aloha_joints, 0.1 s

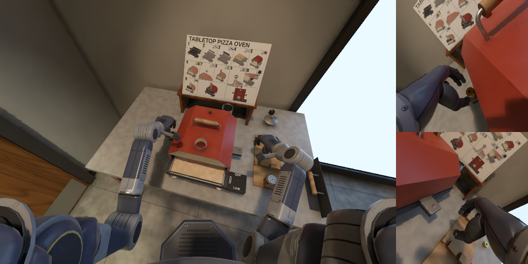R joints -56 6 86 101 23 -64 -39, 474 -294 127, 17 3 -99, 98 9 17, 42, tips 15 18 124, 24 75 125, 6 75 125, -10 40 66, -22 39 60. L joints 6 15 -13 89 9 -55 -10, 572 139 145, 21 -1 -98, -95 25 -21, 36, tips 15 -21 124, 24 -73 126, 6 -72 126, -10 -40 66, -21 -39 59. Torso joints 650. Base. Head 0 53. Camera 106 -1 763, 59 0 -80, 0 -100 0
[0.111, 0.261, -0.224, 1.553, 0.149, -0.954, -0.167, 0.38, 0.015, -0.021, 0.124, 0.024, -0.073, 0.126, 0.006, -0.072, 0.126, -0.010, -0.040, 0.066, -0.021, -0.039, 0.059, -0.984, 0.096, 1.493, 1.770, 0.402, -1.121, -0.679, 0.44, 0.015, 0.018, 0.124, 0.024, 0.075, 0.125, 0.006, 0.075, 0.125, -0.010, 0.040, 0.066, -0.022, 0.039, 0.060, 0.650, 0.000, 0.000, 0.000, 0.001, 0.932]

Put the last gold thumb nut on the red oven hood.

[0.109, 0.266, -0.225, 1.564, 0.145, -0.970, -0.160, 0.38, 0.015, -0.021, 0.124, 0.024, -0.074, 0.126, 0.006, -0.072, 0.126, -0.010, -0.040, 0.066, -0.021, -0.039, 0.059, -0.677, 0.308, 1.412, 1.686, 0.286, -1.198, -0.880, 0.44, 0.015, 0.018, 0.125, 0.023, 0.076, 0.125, 0.006, 0.075, 0.125, -0.010, 0.040, 0.065, -0.022, 0.039, 0.059, 0.650, 0.000, 0.000, 0.000, 0.003, 0.931]
